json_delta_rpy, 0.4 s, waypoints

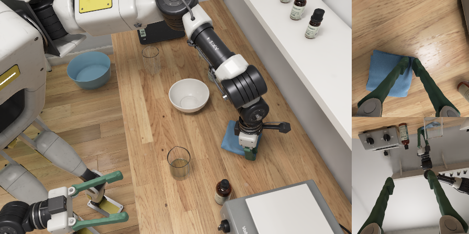R 513 6 191, 70 72 -2, -72 70 0, 90. L 726 373 18, 15 6 -99, 19 -98 -3, 11. Camera 792 -105 828, -36 48 -80, 85 53 -6

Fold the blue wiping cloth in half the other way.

{"right": {"position": {"x": -0.1, "y": 0.7, "z": 0.0}, "rotation": {"roll": -0.2, "pitch": 0.0, "yaw": -0.1}}, "left": {"position": {"x": 0.4, "y": -3.6, "z": -1.1}, "rotation": {"roll": 0.2, "pitch": -0.5, "yaw": -0.4}, "grip": 0.06}}
